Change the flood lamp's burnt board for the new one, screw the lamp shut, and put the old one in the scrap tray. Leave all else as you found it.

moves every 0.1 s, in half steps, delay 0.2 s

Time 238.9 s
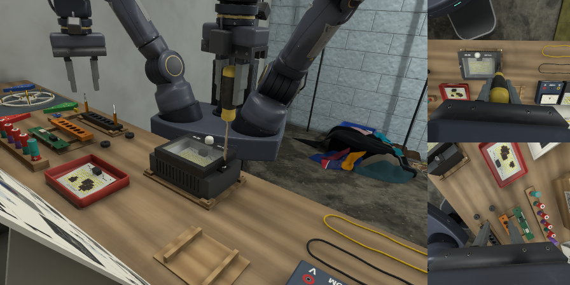C526 R423551423500600500412500453039e416479500 L509539380500600501584501447029e570483429

L501498504500384500500
L501498504500384500500
L501498504500388500500
L501500504500386500500
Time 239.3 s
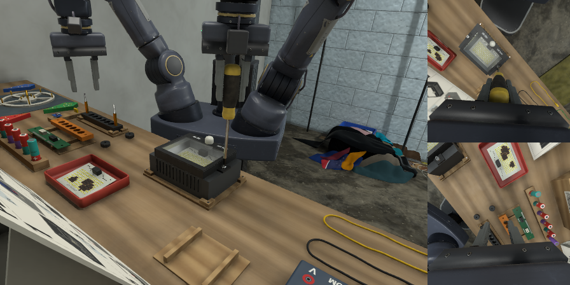C526 R423551423500600500412500453039e416479500 L509539380499600500596501528029e568481432

L498498502500384498500
L498498502500384500500
L498498502500386500500
L500498502500388500500
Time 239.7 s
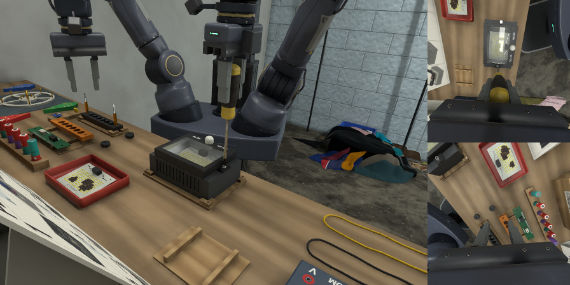C526 R423551423500600500412500453039e416479500 L508539380500600500543500590029e565479435

L500500502500386500500
L500500502500386500500
L500498502500388500500e492498502
L500498500500384500500
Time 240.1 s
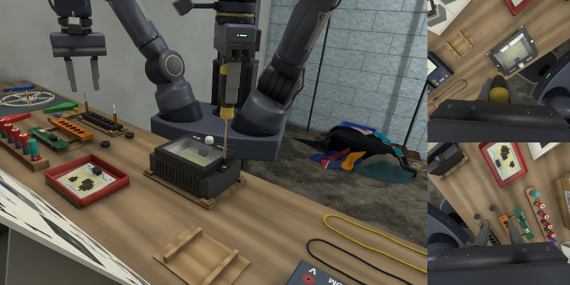C526 R423551423500600500412500453039e416479500 L508539380500600500462500593029e563477437

L500498500500384500500
L498498500500384500500
L500498500500388500500
L502498500500386500500
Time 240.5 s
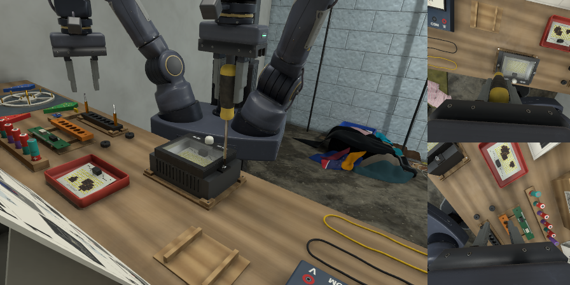C526 R423551423500600500412500453039e416479500 L508539380501600500406500533029e561476438

L502498500498384500500
L500498500498386500500
L500498500500384500500
L502498500500388500500
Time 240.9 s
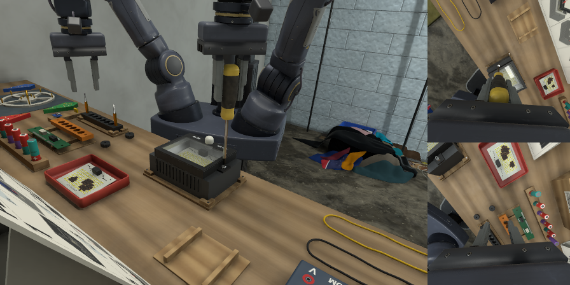C526 R423551423500600500412500453039e416479500 L508539379500600500413500451029e558475440

L504500501500386500500
L504500501500384500500
L502498502500386500500
L502498502500386500500
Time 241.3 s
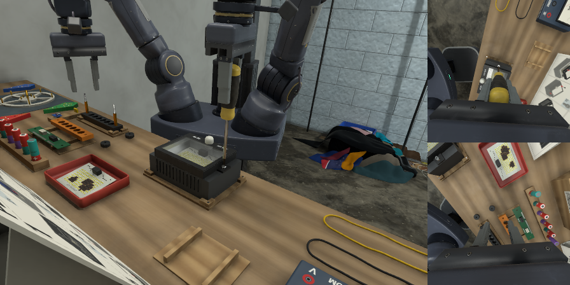C526 R423551423500600500412500453039e416479500 L509539379500600501478501402029e556474442

L503498503498388500500
L503500503498390500500
L503502503500420500500e474494514
L502504502502456500500e456494522
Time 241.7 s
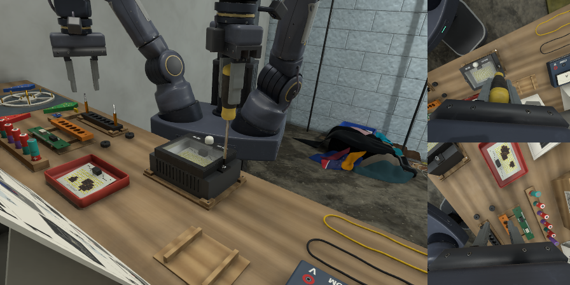C526 R423551423500600500412500453039e416479500 L509539379500600500558500419029e553473444

L500506502500482500500
L500512502
hold
L502514500500500500500
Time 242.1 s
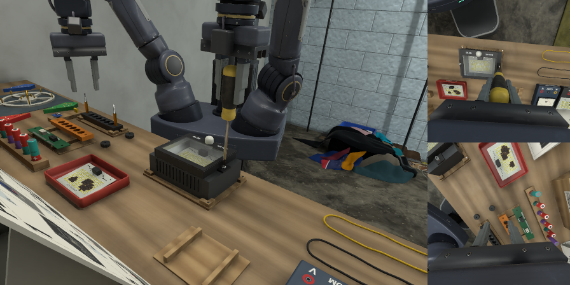C526 R423551423500600500412500453039e416479500 L509539380500600500580500440029e548472447

hold
hold
L502514500500550500500
L500516500500598500500
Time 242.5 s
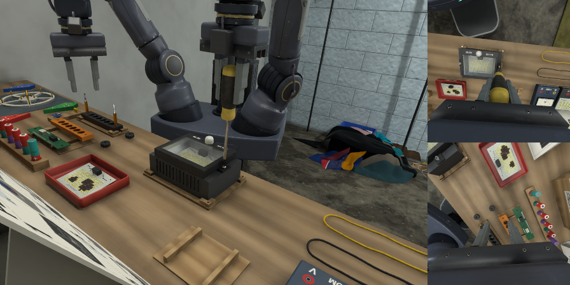C526 R423551423500600500412500453039e416479499 L509539380500600500580500440029e547472447

L500516500500618500500
L500516500500620502500
L500516500500622502500
L498516502500618502500
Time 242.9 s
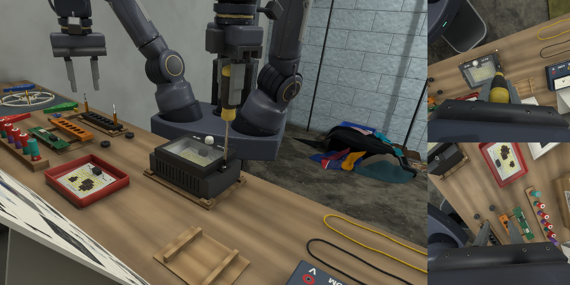C526 R423551423500600500412500453039e416479499 L509539379501600500527500404029e550473445

L498516502500618502500
L499516504502620502500
L499516504502620502500
L499516506502622502500
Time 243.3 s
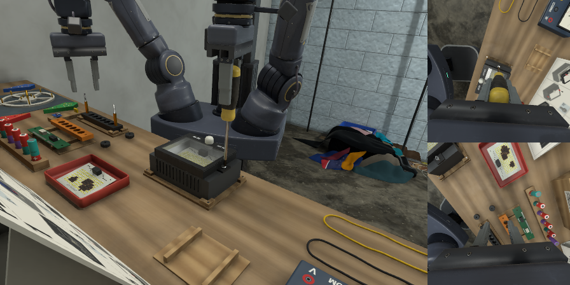C526 R423551423500600500412500453039e416479499 L509539379501600499445500417029e553474443

L503512503502622502500
L503510505502616500500
L502498502500500500500
hold
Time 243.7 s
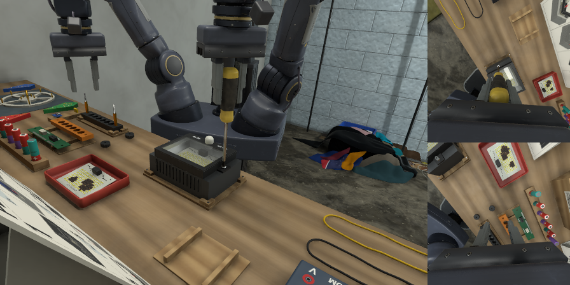C526 R423551423500600500412500453039e416479500 L508540379500600499401500488029e557475441

hold
hold
hold
hold
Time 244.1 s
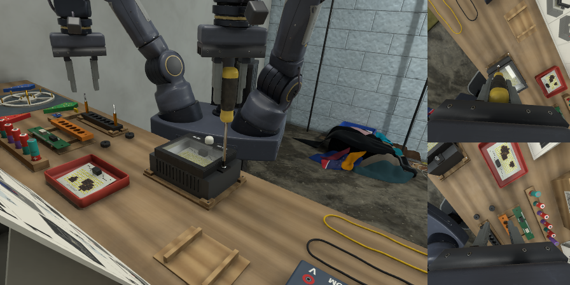C526 R423551423500600500412500453039e416479500 L508540379500600499403500477029e556474442

L500498500500502500500
L500496500502504500500
L500496500500500500500
L500494502500496500500
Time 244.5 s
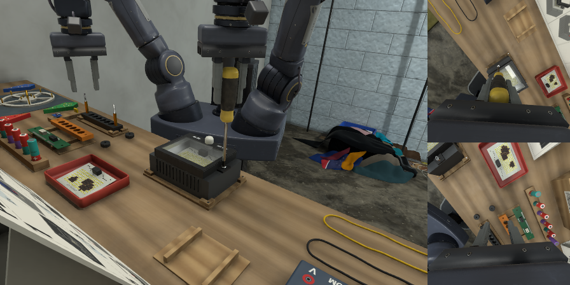C526 R423551423500600500412500453039e416479500 L508540379500600500402501478029e556475441

L500496502500500500500
L500498502500504500500
L502496502500502500500
L502496502500496500500
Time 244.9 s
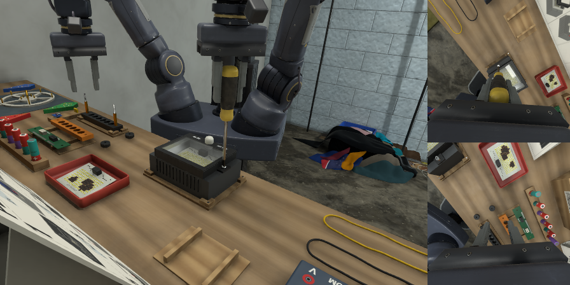C526 R423551423500600500412500453039e416479500 L508540379501600500402501478029e556475441

hold
L500498502
hold
hold
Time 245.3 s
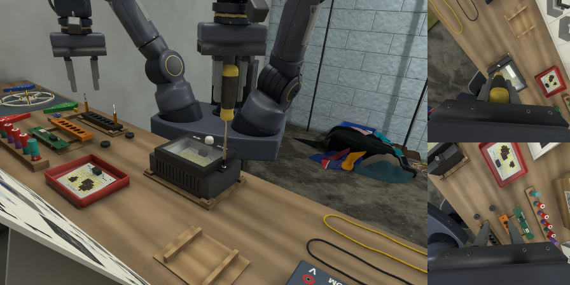C526 R423551423500600500412500453039e416479500 L508539379501600500403501477029e556475441

hold
hold
hold
L502500502
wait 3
L503480503
L501462506498494502500
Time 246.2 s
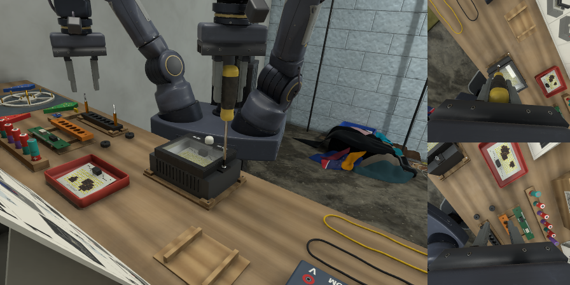C526 R423551423500600500412500453039e416479500 L508539379501600500403501477029e556475441

L490458512498464502500
L476466520500430500500
L452480535500412500500
L433492551500408500500
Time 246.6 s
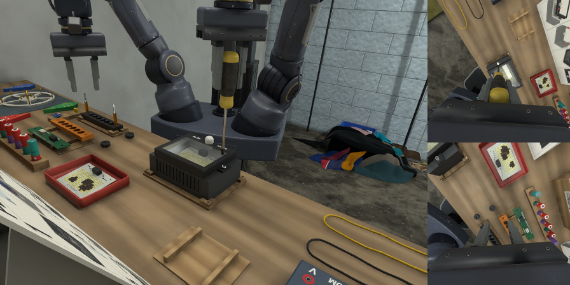C526 R423551423500600500412500453039e416479500 L506532381500600500412500453029e555474443

L425500561500410500500
L425500561500410500500
L429498559500412500500
L430500556500410500500
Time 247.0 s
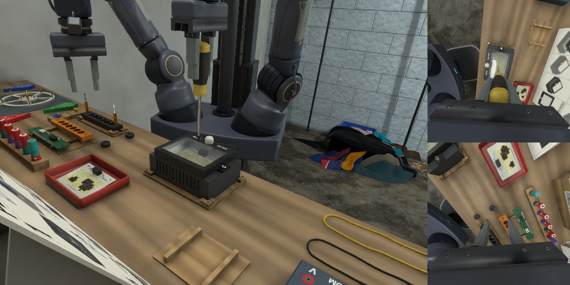C526 R423551423500600500412500453039e416479500 L491531392500600500460500408029e547472447

L446506544500408500500
L470516529500412500500
L487524515500426502500
L497526507498448502500
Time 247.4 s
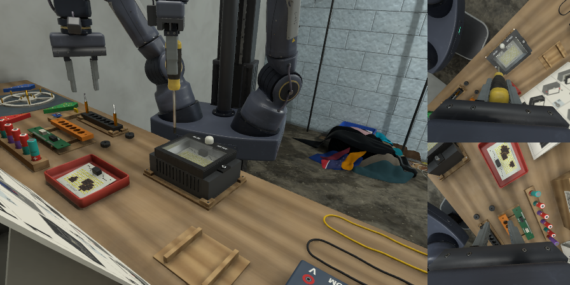C526 R423551423500600500412500453039e416479500 L479533402501600500524500403029e539472451

L502518502498472500500
L504506501500490500500
hold
L502498502500500500500
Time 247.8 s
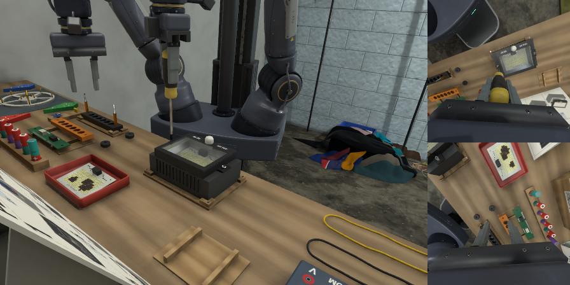C526 R423551423500600500412500453039e416479500 L478537402500600500548500412029e538472452

hold
hold
L498502500
L496506501
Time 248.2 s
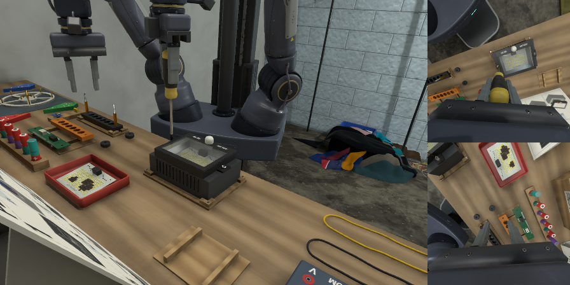C526 R423551423500600500412500453039e416479500 L478537402500600500548500412029e538472452

L498510500
L500512502500508500500
L500510502500548500500
L500508502498590500500
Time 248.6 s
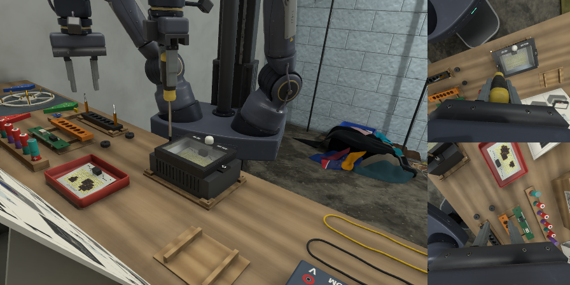C526 R423551423500600500412500453039e416479500 L478539402500600501546500411029e537472452

L500508502500610500500
L500508502500618502500
L500508502500618502500
L500508502500618502500
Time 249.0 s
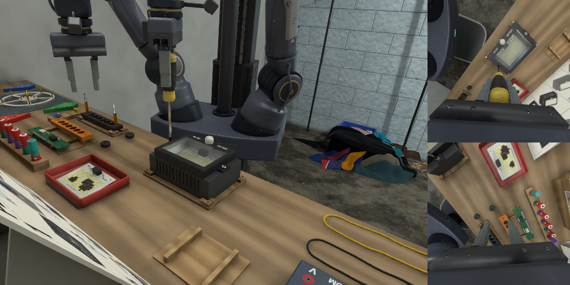C526 R423551423500600500412500453039e416479499 L477539402501600500474500403029e540473448

L501508504500620502500
L501508504500616502500
L501508504500618502500
L501508504500618502500
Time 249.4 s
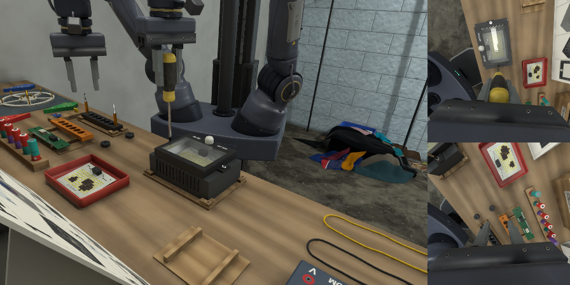C526 R423551423500600500412500453039e416479499 L477539403501600500410500456029e543474445

L503508503500618502500
L503508503500620502500
L503508503502620502500
L503508503502618500500
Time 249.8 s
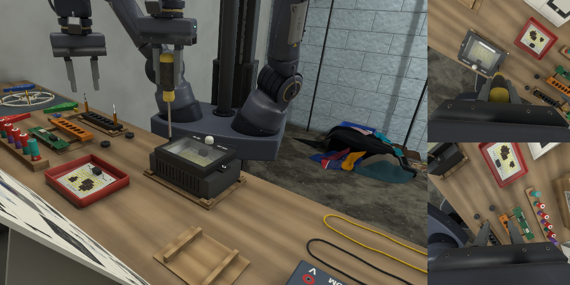C526 R423551423500600500412500453039e416479500 L477539403500600499408501540029e546475442

L503508503502620500500
L505508503502618502500
L504508501502620502500
L504508501502618500500
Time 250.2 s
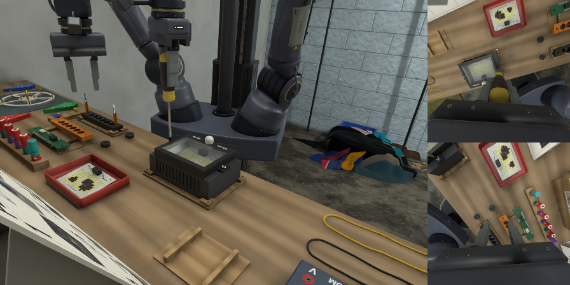C526 R423551423500600500412500453039e416479500 L477539404500600499471501596029e548476438

L502508502502616500500
L502508500502616500500
L502508500502618500500
L502508500500620500500
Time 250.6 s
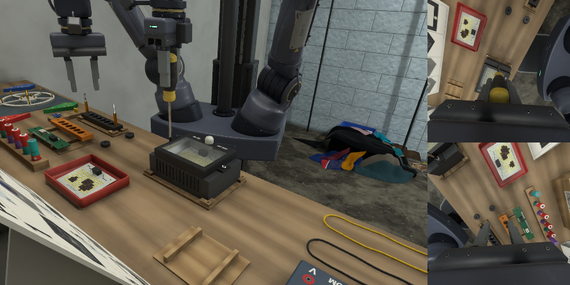C526 R423551423500600500412500453039e416479500 L477539403500600500552500585029e550478434

L502508500500618500500
L502508500500618500500
L502508500500618500500
L502508500500620500500
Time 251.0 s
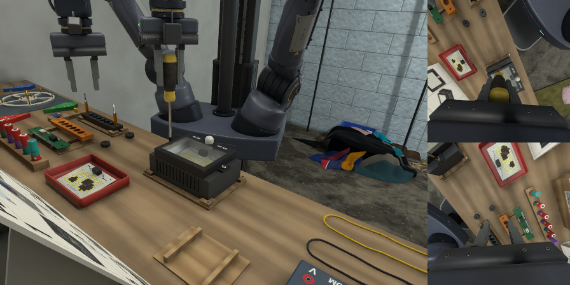C526 R423551423500600500412500453039e416479500 L478539403500600500599500516029e551481430

L500510498500618500500e505524468
L500510498500614500500
L500510500500600500500
L500510500500580500500
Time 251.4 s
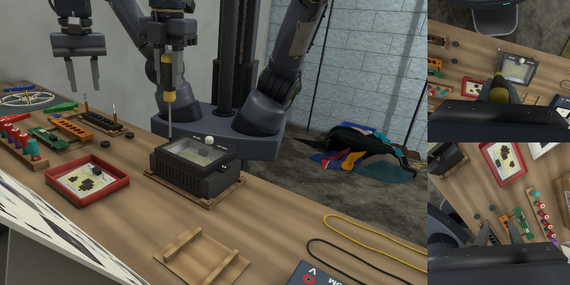C526 R423551423500600500412500453039e416479500 L478539403500600500576500435029e552485424

L500508500500556500500
L500508500500538500500
L502508500500518502500
hold
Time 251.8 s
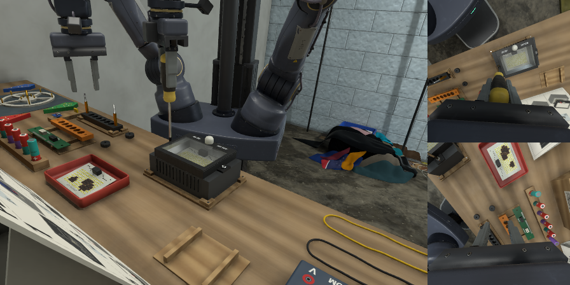C526 R423551423500600500412500453039e416479500 L477539403501600500541500409029e552487421

L502508502498502500500
L500508502
hold
hold
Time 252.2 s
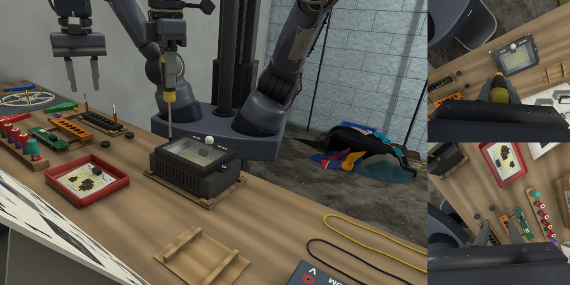C526 R423551423500600500412500453039e416479500 L478539403501600500538500408029e553487421

L502498500
L504490501500492502500
L504488501500452500500
L505492503498410500500
L505496503498390500500
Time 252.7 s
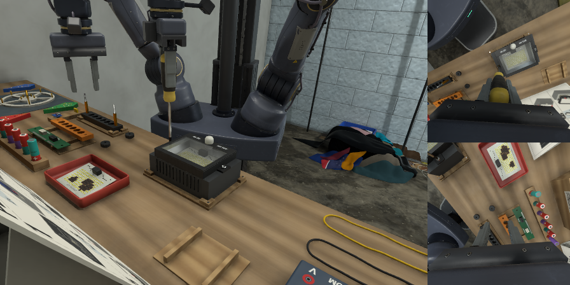C526 R423551423500600500412500453039e416479500 L478538402500600500544500410029e553486423

L505498503500388500500
L504498501500386500500
L502498502500384500500
L503498503500386500500
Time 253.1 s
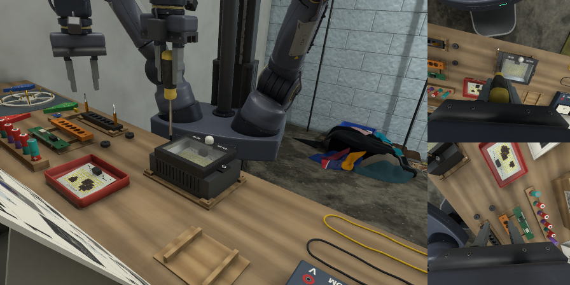C526 R423551423500600500412500453039e416479500 L478538403500600500595500469029e552482428

L503498505500388500500
L503498505500384500500
L501498504500386500500
L500500502500386500500
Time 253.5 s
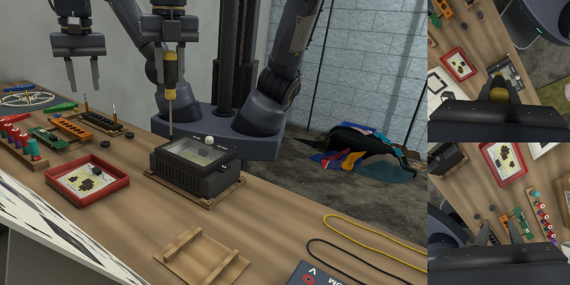C526 R423551423500600500412500453039e416479500 L478538404500600500587500550029e551479432

L501498504500386500500
L501498504500386500500
L501498504500384500500
L500500502500386500500
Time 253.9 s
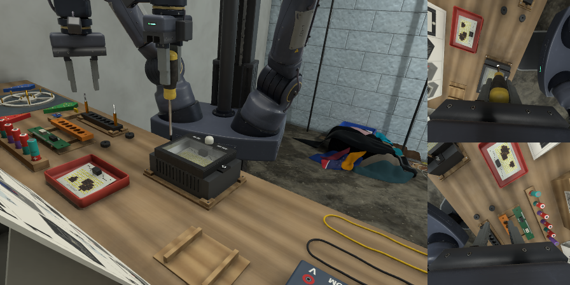C526 R423551423500600500412500453039e416479500 L478538404500600500521500598029e549477437

L498498502500386500500
L498498502500386500500
L498498502500386500500
L498500500500384500500
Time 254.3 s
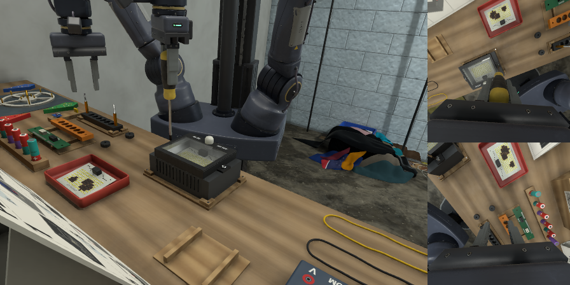C526 R423551423500600500412500453039e416479500 L477538404500600500441500581029e547475440

L500498500500384500500
L500498500500388500500
L502498500500386500500
L502498500500386500500
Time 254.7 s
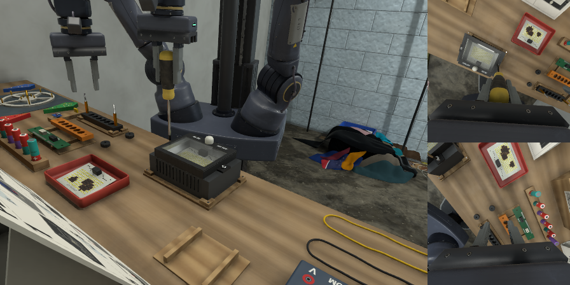C526 R423551423500600500412500453039e416479500 L477538403500600500400500509029e544474444

L502498500498386500500
L502498500498388500500
L502500500500384500500e490498508
L502500498500384500500
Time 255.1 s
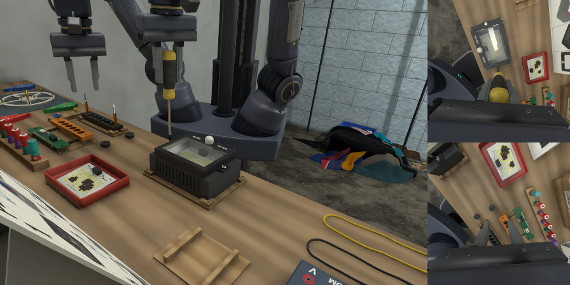C526 R423551423500600500412500453039e416479500 L477538403500600500427500432029e542473448

L503498497500384500500
L504498501500388500500
L504498501500392500500
L504500501498420500500
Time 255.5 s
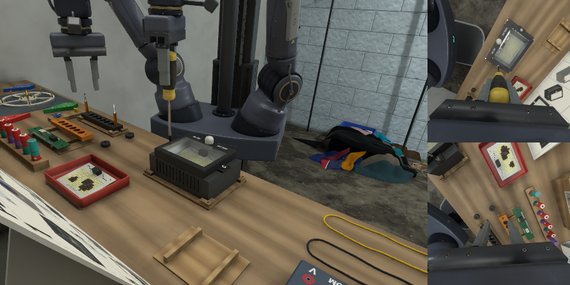C526 R423551423500600500412500453039e416479500 L477538402500600500503500400029e539473450

L502502502498454500500
L504508501500480500500
L502512502500502500500
L500510502500548500500
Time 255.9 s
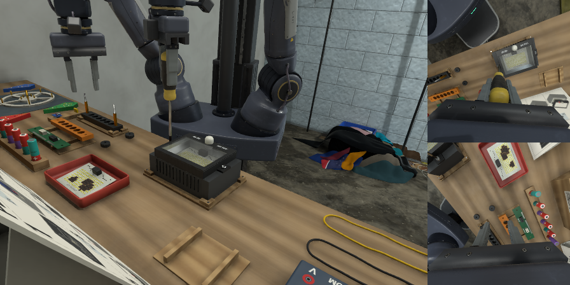C526 R423551423500600500412500453039e416479500 L478539403500600500551500414029e538472452

L500510502500592500500
L500510502500614500500
L500510502500620500500
L500510502500620500500
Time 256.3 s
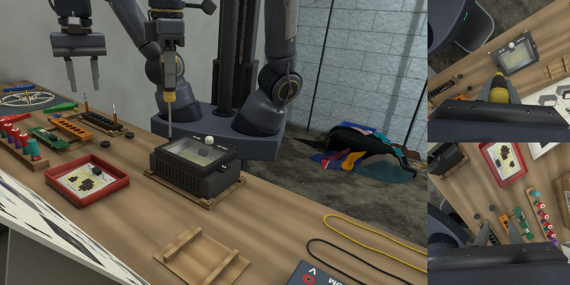C526 R423551423500600500412500453039e416479500 L478539403500600500510500401029e540473450

L500510502500620500500
L501510504500618500500
L501510504500620502500
L503510503502620502500
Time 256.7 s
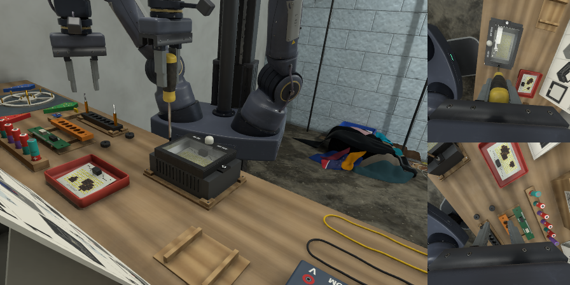C526 R423551423500600500412500453039e416479499 L477539403501600499431500428029e542474446

L503510503502618502500
L503510503500620500500
L503510505500622500500
L505510503502620500500
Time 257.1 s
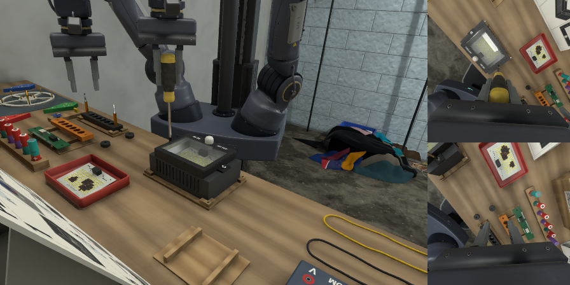C526 R423551423500600500412500453039e416479499 L477539403500600499400500506029e545475442

L505510503502620500500
L505510503502618500500
L505510503502618500500
L504510501502620500500
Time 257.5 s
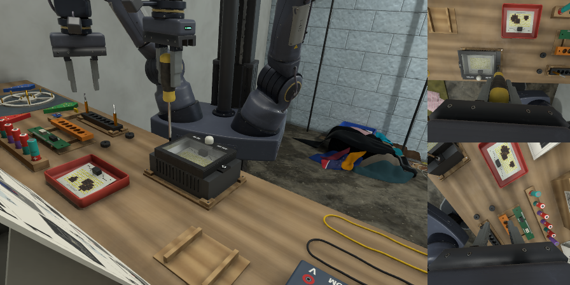C526 R423551423500600500412500453039e416479500 L477539404500600499440501580029e548476439

L504510501502620500500
L504510501502622498500
L504510499502622498500
L504510499502622498500
